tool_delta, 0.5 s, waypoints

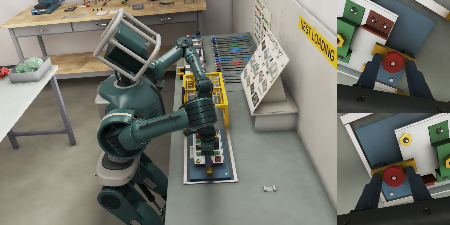R 71 913 1068, -1 100 0, 14 0 99, 42. L 86 910 1333, 0 100 -1, -17 1 98, 42. Base. Camera 986, -6 52 85, 99 11 0

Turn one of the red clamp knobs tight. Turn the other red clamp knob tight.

R500500499500500378500 L500500500500500378500 B500500500
